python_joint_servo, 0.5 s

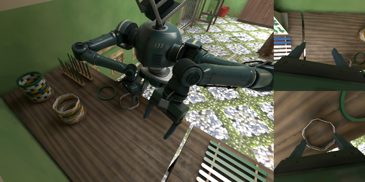R joints 89 17 -105 129 -105 82 133, 275 -30 64, 10 -3 -99, -32 -95 0, 93. L joints 128 59 -106 106 -79 81 31, 487 268 320, 38 -10 -92, -25 -97 0, 90. Torso joints 349. Base. Camera 709 337 732, -56 -39 -74, -59 81 2
right.servo_j([1.558, 0.294, -1.841, 2.248, -1.833, 1.433, 2.316])
right.gripper.move(0.093)
left.servo_j([2.234, 1.037, -1.859, 1.848, -1.385, 1.416, 0.548])
left.gripper.move(0.090)
torso.move(0.349)
base.move(0.000, 0.000, 0.000)

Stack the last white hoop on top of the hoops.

right.servo_j([1.487, 0.261, -1.939, 2.196, -1.950, 1.377, 2.327])
right.gripper.move(0.107)
left.servo_j([2.235, 1.035, -1.858, 1.846, -1.383, 1.418, 0.547])
torso.move(0.348)
